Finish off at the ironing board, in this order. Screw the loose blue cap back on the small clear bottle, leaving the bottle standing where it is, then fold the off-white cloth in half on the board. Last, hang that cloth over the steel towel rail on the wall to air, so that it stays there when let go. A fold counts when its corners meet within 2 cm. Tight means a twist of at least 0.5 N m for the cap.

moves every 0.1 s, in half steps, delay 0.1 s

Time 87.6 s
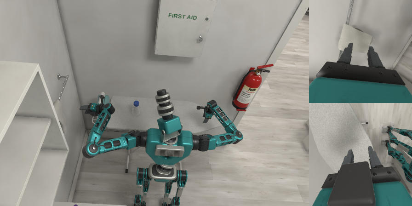C549 R639892550500600509498509400047e677854484 L403828507414543525547587513047e433813423

hold
hold
hold
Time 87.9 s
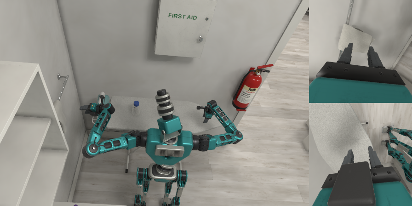C549 R639892550500600509498509400047e677854484 L403828507414543525547587513047e433813423

done
